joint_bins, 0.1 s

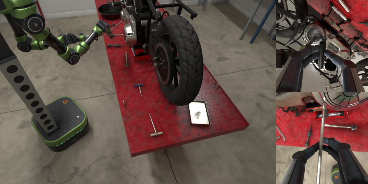R joints -6 20 94 35 -66 112, 709 -105 974, 49 1 -87, -38 -90 -23, 0, tips 0 -6 144, 12 6 146, -12 4 146. L joints -36 -7 107 -53 -51 -10, 575 -36 984, 86 -51 -4, 42 75 -50, 10, tips 0 14 144, 12 -13 146, -12 -13 146. Torso joints 643. Base. Camera -156 -1315 1906, 46 46 -76, 72 -69 2

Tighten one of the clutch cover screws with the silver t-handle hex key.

128 128 127 128 128 127 0 128 128 128 128 128 128 128 128 128 128 128 126 126 131 132 0 128 128 128 128 128 128 128 128 128 128 128 128 128
